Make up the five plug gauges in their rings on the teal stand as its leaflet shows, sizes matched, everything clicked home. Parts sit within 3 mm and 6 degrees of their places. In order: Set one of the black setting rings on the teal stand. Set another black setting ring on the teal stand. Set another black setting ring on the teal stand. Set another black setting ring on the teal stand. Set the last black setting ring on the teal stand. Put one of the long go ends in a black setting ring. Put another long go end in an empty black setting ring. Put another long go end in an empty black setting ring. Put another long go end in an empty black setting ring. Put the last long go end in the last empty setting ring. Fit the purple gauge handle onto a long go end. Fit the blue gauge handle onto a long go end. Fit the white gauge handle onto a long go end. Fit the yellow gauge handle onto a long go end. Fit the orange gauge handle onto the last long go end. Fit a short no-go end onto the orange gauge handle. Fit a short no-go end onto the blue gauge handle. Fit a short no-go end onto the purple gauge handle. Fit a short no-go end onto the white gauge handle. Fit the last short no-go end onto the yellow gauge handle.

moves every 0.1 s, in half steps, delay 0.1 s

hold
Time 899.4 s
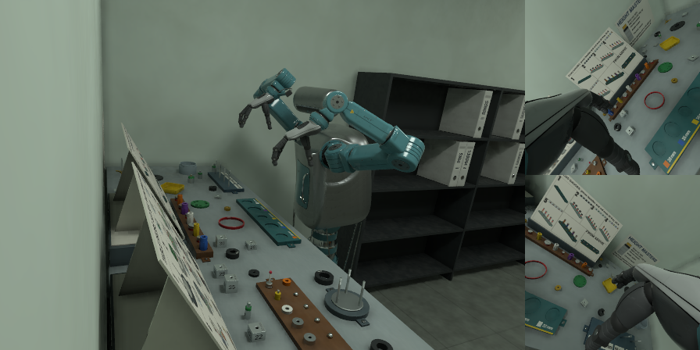C515 R500547610500600500402500482096t515488623i524605624m506606625e507519683 L533561519500600500598500518096t515512623i523394624m506394625e620546521

hold
Li501500500
Li502500500m501500500
Li502500500m502500500
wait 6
Ri501500500
Ri502500500m501500500
Rm502500500
hold
hold
Ri501500500
hold
hold
R500496500 L500496500
R503486501e505486501 L503486501e502490499
R503472501e508472502 L503474501e502476496
R504460500e511462503 L503462501e504464495
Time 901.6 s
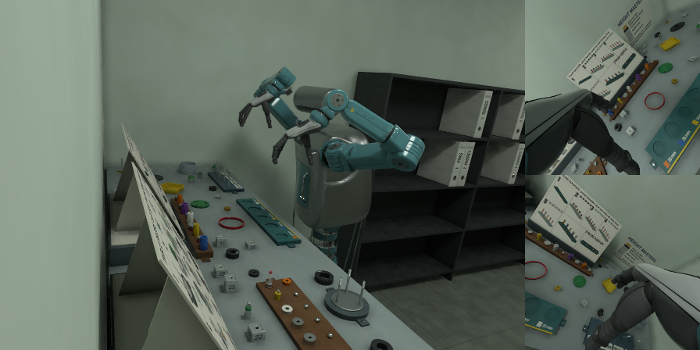C515 R500545610500600500402500482096t515488623i524605624m506606625e508518683 L533559519500600500598500518096t515512623i523394624m506394625e620545521

R503454501e514456503 L503454501e499460494
R500448500e517454501 L500446500500500500500e495460491
R500450500e515456502 L500448500e496460493
R500456500e511460503 L500456500e499462494
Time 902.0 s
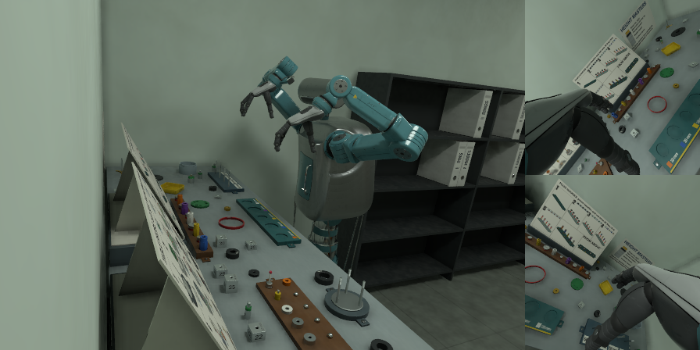C515 R500534610500600500402500482096t515488623i524605624m506606625e511508683 L533548519500600500598500518096t515512623i523394624m506394625e620537519

R500460500499500503500e511460503 L500460500e500462496
R500462500e509462504 L500462500e500464496
R500462500500500500500e508462502 L500460500e499466494
R500458500e510460501 L497458499e499462494
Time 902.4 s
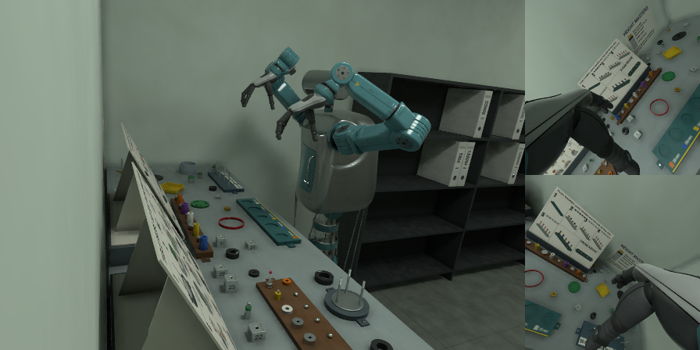C515 R500525610499600500402499482096t515488623i524605624m506606625e513500684 L534540520500600500598500518096t515512623i523394624m506394625e620528518

R500458500e510458501 L497458499e498462497
R500460500e508460502 L500462500e498464497
R497462499e508460502 L500462500e500464496
R497460499e508458502 L500458500e497462495
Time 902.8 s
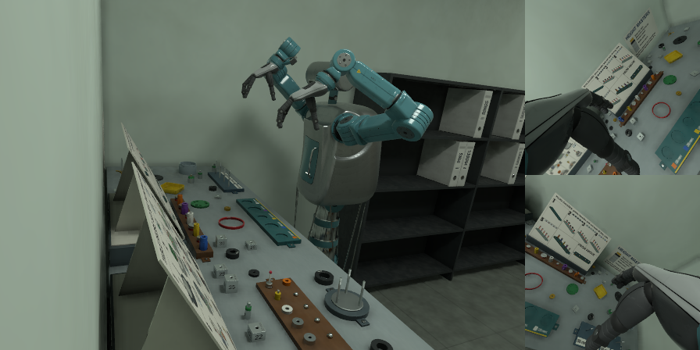C515 R500516610500600500402500482096t515488623i524605624m506606625e515491684 L533531519500600500598500518096t515512623i523394624m506394625e619520517

R500458500e508458502 L498458501e497462495
R500460500e508458502 L497460499e495462496
R497464499e505462501 L497464499e498464497
R497472499e502466503 L497472499e501466497
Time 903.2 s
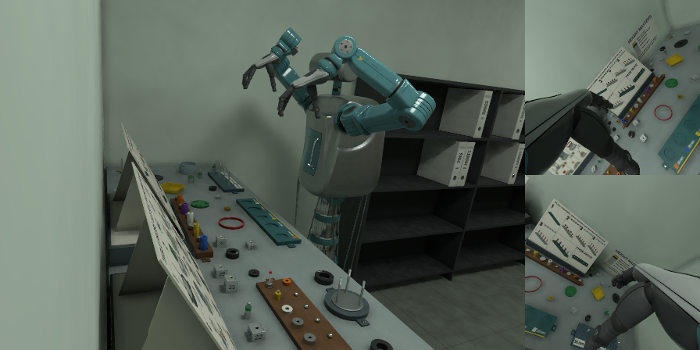C515 R500508610499600500402499482096t515488623i524605624m506606625e517482684 L533522519500600500598500518096t515512623i523394624m506394625e618512516

R497484499e501476502 L498484501e502478499
L500494500
R498500501499500498500
R500498500
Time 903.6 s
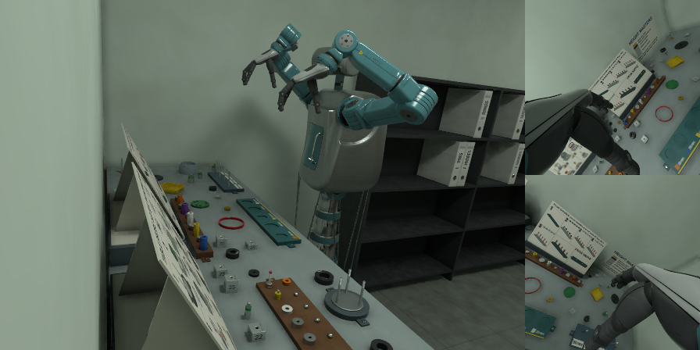C515 R500505610500600500402500482096t515488623i524605624m506606625e518477684 L533519519500600500598500518096t515512623i523394624m506394625e618507515

L500498500
hold
hold
L493504500500502500500
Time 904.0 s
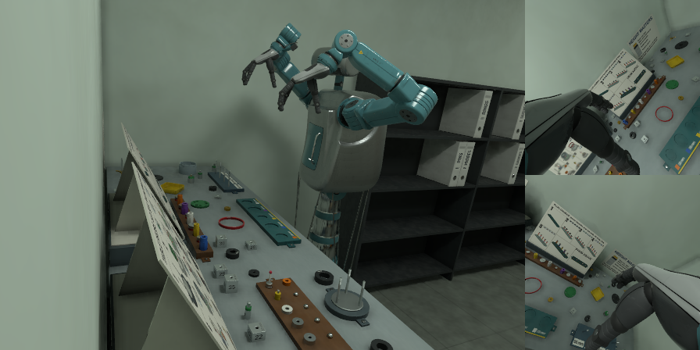C515 R500505610500600500402500482096t515488623i524605624m506606625e517477685 L533519519500600500598500518096t515512623i523394624m506394625e618507515

L482512497500506500500
L468522494497510499500e465526484
L454534493496514500500e450544479
L440548494497518502500
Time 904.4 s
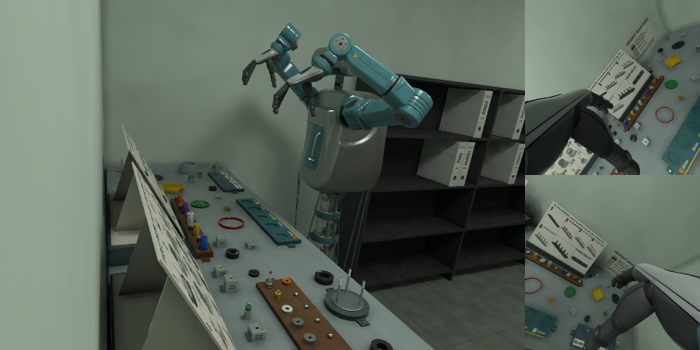C515 R500505610500600499402500482096t515488623i524605624m506606625e517477685 L528522519500600499599500513096t515512623i523394624m506394625e614510514

L431560495497520502500
L427570500497522502500e424576490
L426580505498522501500e421588497
L428590509500520500500e429590506
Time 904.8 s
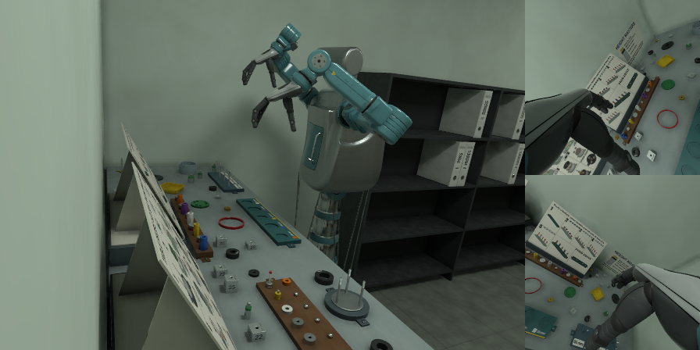C515 R500505610500600499402500482096t515488623i524605624m506606625e517477685 L513536518498600497600501497096t515512623i523394624m506394625e600524510

L432594516500518500500e432588516
L440594520500516500500e444588523
L449590524502512499500e449580528
R500500500 L459582525502510499500e460572531
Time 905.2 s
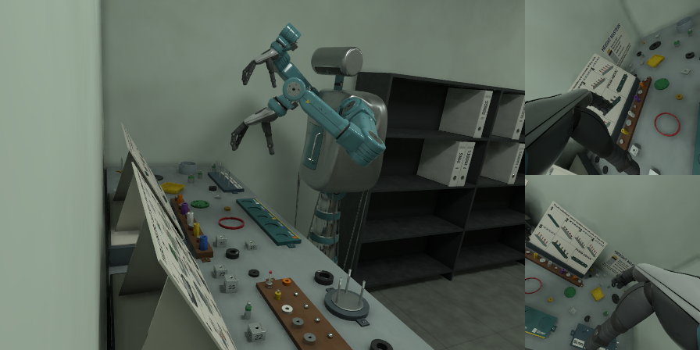C515 R500505610500600500402500482096t515488623i524605624m506606625e517477685 L498559522499600499599501483096t515512623i523394624m506394625e583547515

L471570525502508499500e471560529
L479552520502506499500e480544524
L488532512502504499500e486526516
L496514505
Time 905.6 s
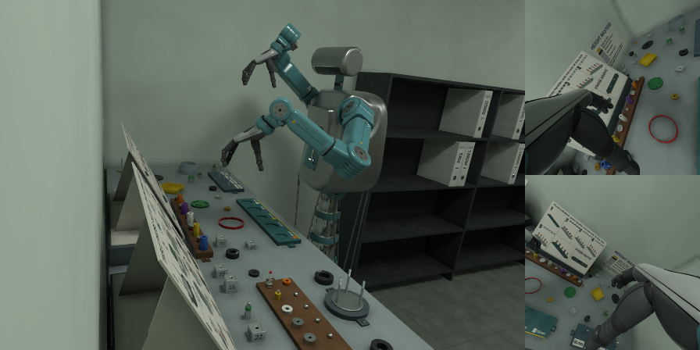C515 R500505610500600500402500482096t515488623i524605624m506606625e517477685 L493570526500600500598500479096t515512623i523394624m506394625e578556519

hold
hold
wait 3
R502504496499498498500
R508510493497496490500
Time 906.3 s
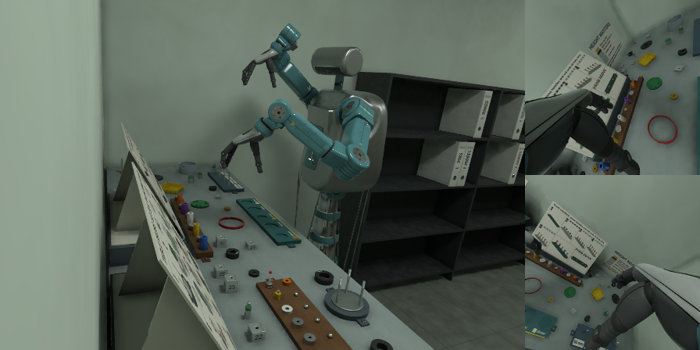C515 R500505610500600499402500482096t515488623i524605624m506606625e517477685 L493571526500600500598500478096t515512623i523394624m506394625e578557520

R515518486492494484500
R523526479485492476500e487514506 L498500501
R533532473480490468500e483518510
R544534469478490460500e477528512
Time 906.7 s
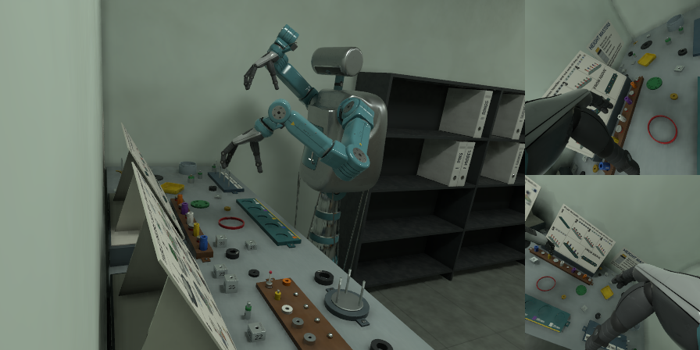C515 R503509606511599494403510477096t515488623i524605624m506606625e515480685 L493571526500600500598500478096t515512623i523394624m506394625e578557520

R555532464474490450500e472536512
R566524462468492440500e470540516
R574512464465494430500e468548520
R578494467462496422500e466558521
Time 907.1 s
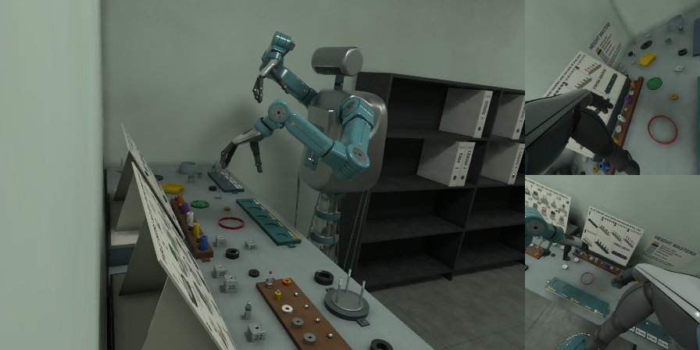C515 R516515598546586478414538466096t515488623i524605624m506606625e510486688 L493571526500600500598500478096t515512623i523394624m506394625e578557520

R575474469460502412500e467562523
R567450471461508402500e468570524
R551424476463514394500e471572522
R530402480469520383500e476574519
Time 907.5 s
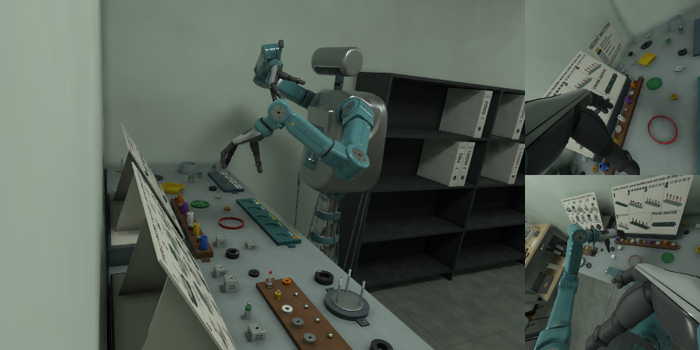C515 R534508590585533459449571451096t515488623i524605624m506606625e503499692 L493571526500600500598500478096t515512623i523394624m506394625e578557520

R501386486474524373500e481578514
R471378494483522365500
R441380503490518356500
R411398512495512349500
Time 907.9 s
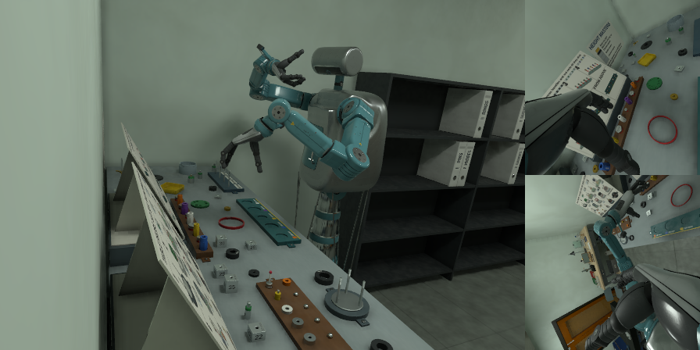C515 R534481587567449447512579440096t515488623i524605624m506606625e499515695 L493571526500600500598500478096t515512623i523394624m506394625e578557520

R382426522497504345500
R362460528499496341500
R353500531501488340500
R355540532499484341500
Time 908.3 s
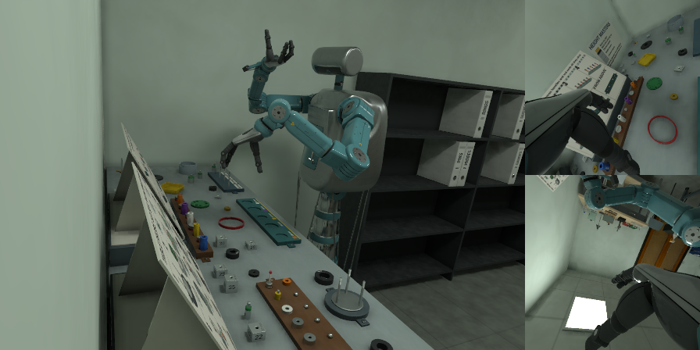C515 R508463591480418446574524437096t515488623i524605624m506606625e499531695 L493571526500600500598500478096t515512623i523394624m506394625e578557520

R365578533497484345500e518584503
R382608532498486354500
R397630535501494366500
R415642538507504381500e518550522
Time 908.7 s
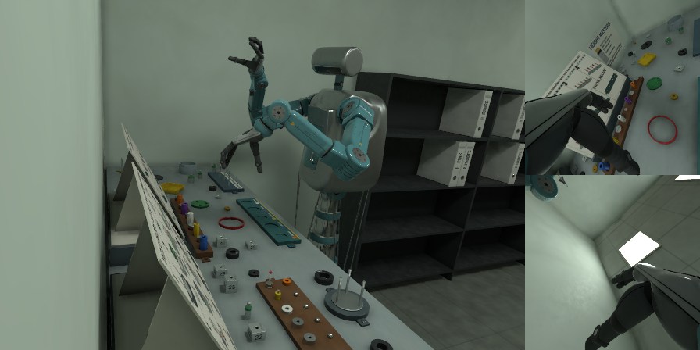C515 R476480597423480439558439446096t515488623i524605624m506606625e502548697 L493571526500600500598500478096t515512623i523394624m506394625e578557520

R431650544515514397500e513536529
R444650555520520410500e510526536
R460646564524524420500e508522537
R475638571524526427500e508516537
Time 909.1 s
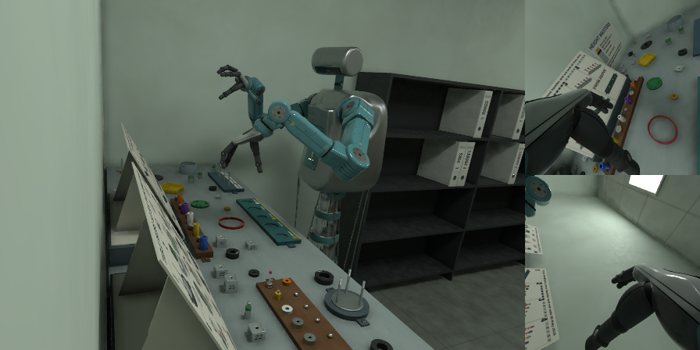C515 R461515607430547447494422438096t515488623i524605624m506606625e505557703 L493571526500600500598500478096t515512623i523394624m506394625e578557520

R489630574525526433500
R502616576524526439500
R511604575524524443500
R518592571524524450500
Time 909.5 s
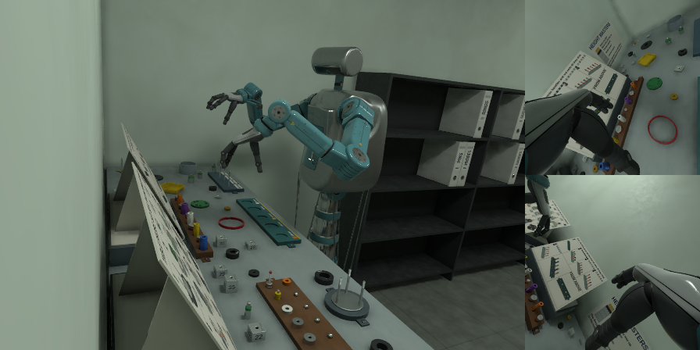C515 R459544624455584469448448433096t515488623i524605624m506606625e507561711 L493571526500600500598500478096t515512623i523394624m506394625e578557520

R522578566521522457500
R523564561519520462500
R524552555518518468500
R522542548515516475500
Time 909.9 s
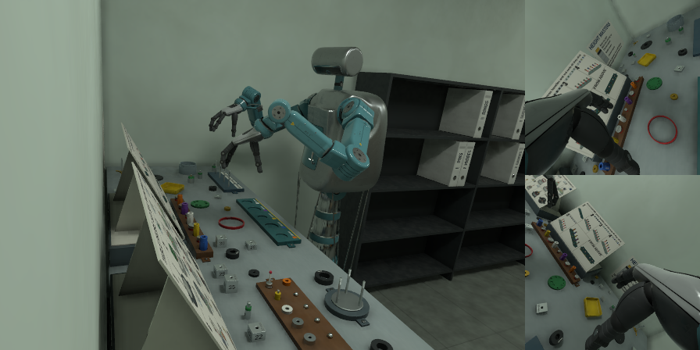C515 R465562639483598488425479438096t515488623i524605624m506606625e510563716 L493571526500600500598500478096t515512623i523394624m506394625e578557520

R518532538513512478500
R515522528510508485500
R509514518506506491500
R505508509504504495500
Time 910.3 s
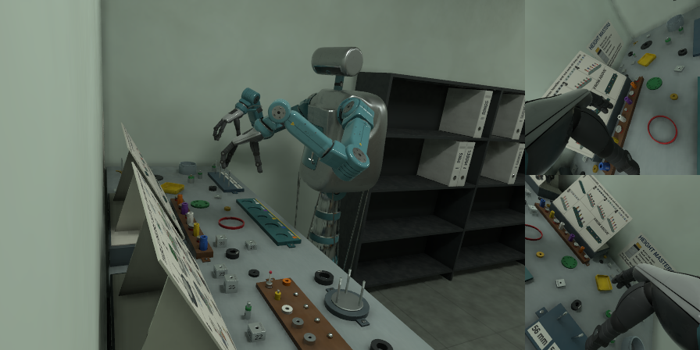C515 R470570648498600498417497444096t515488623i524605624m506606625e511564719 L493571526500600500598500478096t515512623i523394624m506394625e578557520

hold
hold
hold
hold
R488500488500498500500t500504501i500492501m500495500 L500500481t500496501i500508501m500505500
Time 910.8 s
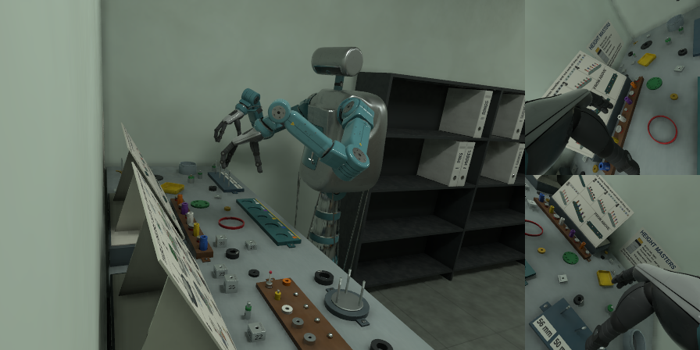C515 R470571649500600500416500445096t515488623i524605624m506606625e511564719 L493571526500600500598500478096t515512623i523394624m506394625e578557520

R474500476500494500500t500510501i500486501m500489500 L501500460500496500500t500490501i500514501m500511500
R459500464500486500500t500512501i500486500m500488500 L502500431500488500500t500489501i500514500m500512500
R453502458500480500500t500513500i500489500m500488500 L501500410500480500500t500487500i501510500m500512500
R457512460498480501500t500512500i500495500m500488500 L502500403500476500500t500490500m500506500
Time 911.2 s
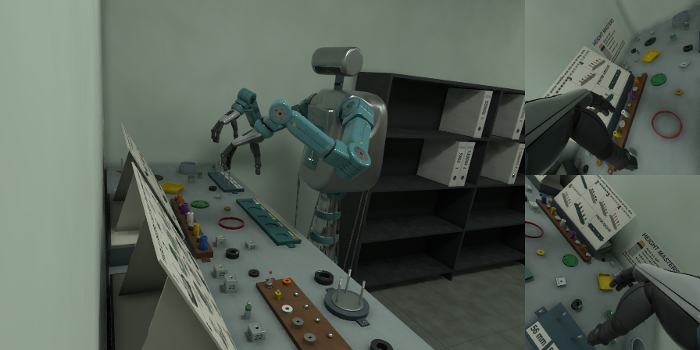C515 R465571645500600500419500441082t515497624i524592625m506596625e509562715 L493571518500600500598500482082t515503624i523408625m506404625e579556519

R464526468498478501500t500501500m500499500 L502504403498474501500t500495500i500503500m500505500
R471544475498476501500t500507500i500494500m500497500 L501512413498474501500t500498500m500501500
R478560479500474500500t499500500i500499500m501500500 L502522426499476498500t500493500i500504500m500504500
R483576484500470500500t500507500i500498500m500495500 L502534438499478498500t500499500i500501500m500501500
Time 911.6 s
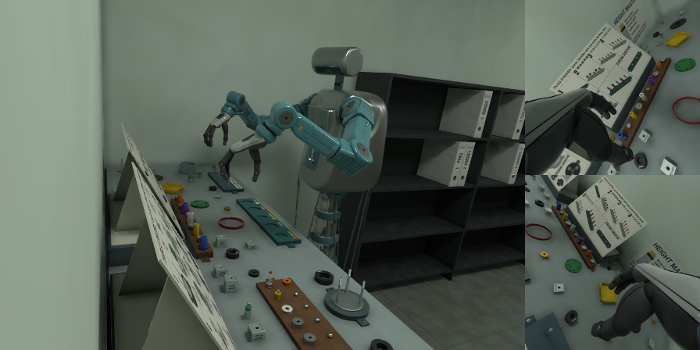C515 R457576638500600500430500428066t515506625i524585625m506589625e507561710 L493572498500600501600500501067t515494624i524414625m506411625e579553517

R487586489498466501500t500501500i500501500m500498500 L500548446498480501500t500493500i500503500m500504500
R490590492498466501500t500504500i500498500m500498500 L501564455498478501500t500502500i500498500m500501500
R494590494498466501500t500499500i499500500 L500576462497474499500
R495584496498472501500i500501500 L500590469499472498500
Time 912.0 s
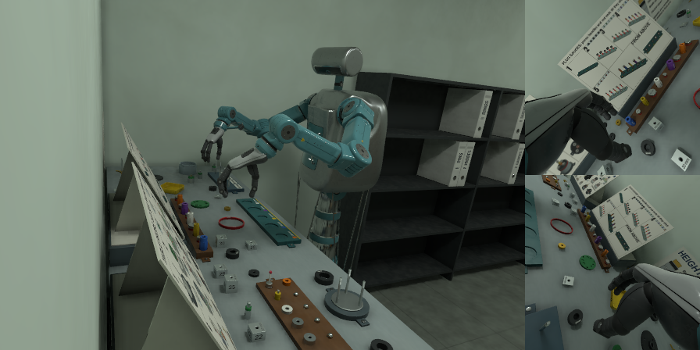C515 R454594635501600500449500414059t515510625i524584625m506585625e510565708 L494582486500600501599500517059t515489625i524416625m506414625e578554518

R497574499500480500500i500501500 L500596477500472500500
R500554500501490502500 L501596486498478501500
R500534500501496502500 L500586493498484501500
R500516500 L501564497498490501500
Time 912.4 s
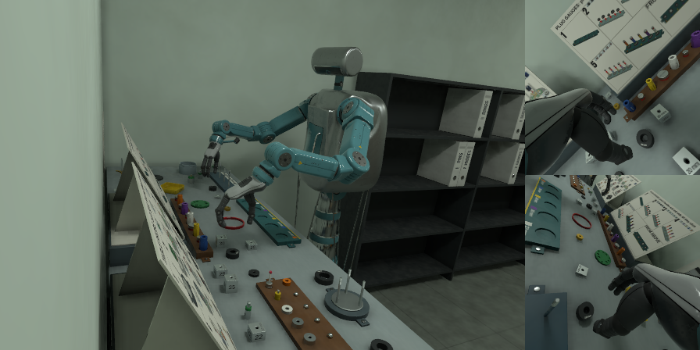C515 R454609634500600500463500407060t515510625i524584625m506585625e512568706 L494602481500600500593499536064t515492624i524414625m506414625e579561522

L500542500
L500520500
hold
hold
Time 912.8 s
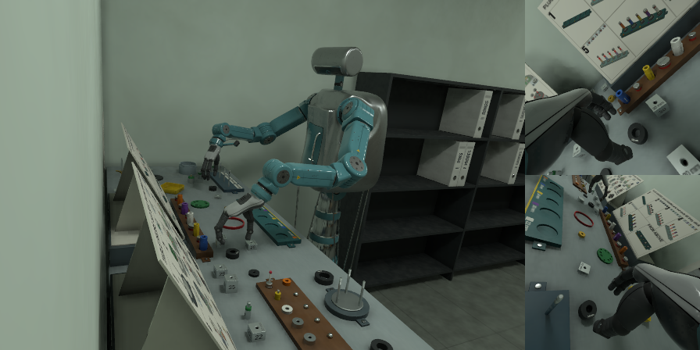C515 R454612634500600500464500407060t515509625i524584625m506585625e512569706 L494612480500600500592500540064t515492624i524414625m506414625e578565524

hold
hold
R508516498t500504500i500495500m500495500 L497516507t500495500i500505500m501505500
R516536495 L495534515
R516550495t500505500i500495500m500495500 L493550516t500495500i500505500m500505500
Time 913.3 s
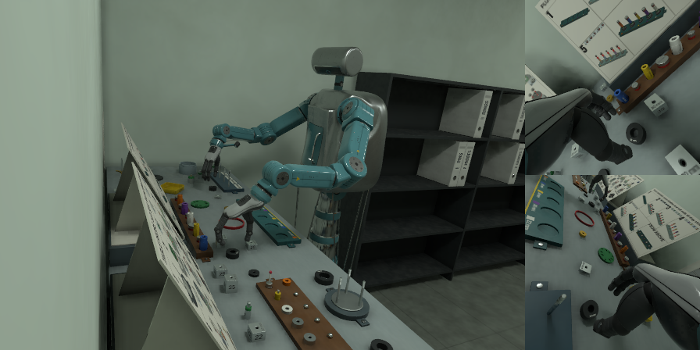C515 R455614634500600500464500407056t515511625i524582625m506582625e513569706 L493614481500600500592500540059t515490624i524416625m506416625e578565524

R511554498t500504500i500495500m500495500 L495554510t500496500i500505500m500505500
R504540500t500504500i500495500m500495500 L498540504t500496500i500505500m500505500
R502522499t500504500i500495500m500495500 L499522503t500496500i500505500m500505500
R500508500t500504500i500495500m500495500 L500508500t500496500i500505500m500505500
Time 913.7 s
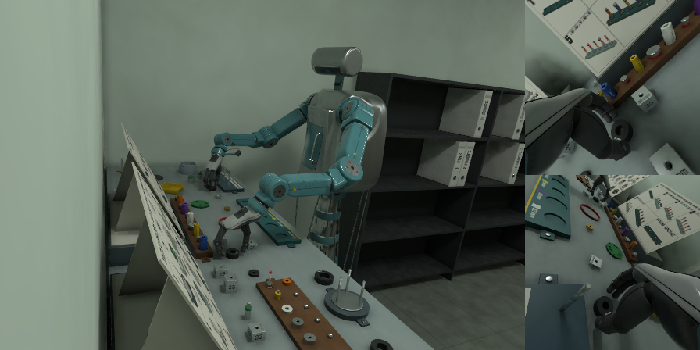C515 R456623634500600500464500407045t515516625i524576625m506576625e515573705 L492623483500600500592500540048t515485624i524423625m507423625e577569527

R500504500t500504500i500495500m500495500 L500504500t500496500i500505500m500505500
Rt500505500i500495500m500495500 Lt500496500i500505500m500505500
Rt500505500i500495500m500495500 Lt500496500i500505500m500505500
Rt500500499i500495500m500495500 Lt500501500i500505500m500505500
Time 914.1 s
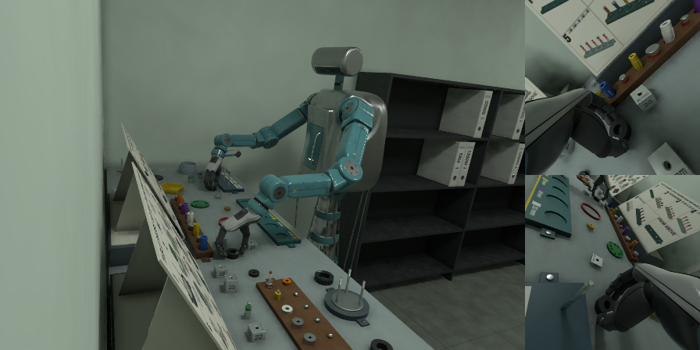C515 R456624634500600500464500407034t515521625i524569625m506570625e516573705 L492624483500600500592500540038t515481625i524429625m507429625e576569528

Rt500499500i500499500m500495500 Li500501500m500505500
Rt500504499i500498499m500499499 Lt500495499i500502499m500501499
Rt501513498i500496499m500498498 Lt501487498i499504499m500502499
Rt501519496i499493498m500495497 Lt501482497i499507499m500504498
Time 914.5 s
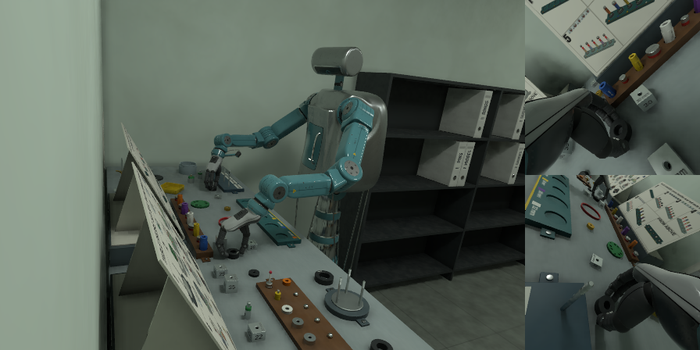C515 R456624634500600500464500407031t515521624i524567625m506567625e516573705 L492624483500600500592500540035t515481624i524431625m507432625e576569528

Rt501516497 Lm500506498
R500498500i499491498m500493498 L500496500t501484497i499509498m499507498
R500484500t502515497 L500482500
R500466500 L501462502
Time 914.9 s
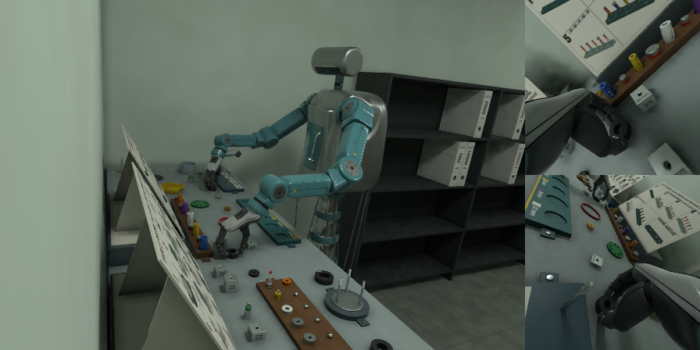C515 R457624634500600500464500407029t515523624i524567625m506567625e516573705 L492624483500600500592500540033t515479624i524430626m506432625e577569528

R500444500t502516496 L500438507500504500500
R500424500t502517496m499492498 L499424514500510500500t501483497i499510498m500507498
R498410501e478470514 L498420524500516500500t501482496
R500408500i498491497e477466512 L497428534502520499500
